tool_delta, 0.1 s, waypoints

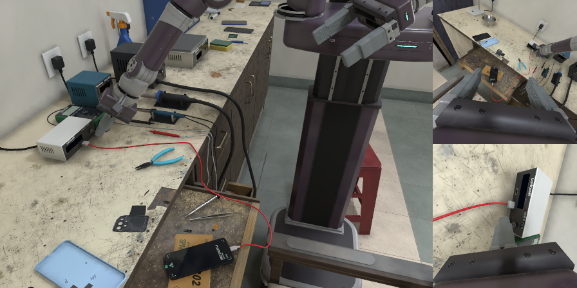R -334 502 775, -63 77 -11, -76 -64 -14, 0. L 213 196 585, -81 56 -17, -24 -6 97, 94. Camera 1437, 0 58 82, 100 1 0

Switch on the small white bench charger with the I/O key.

R499503502500500500500 L500500500500500500500
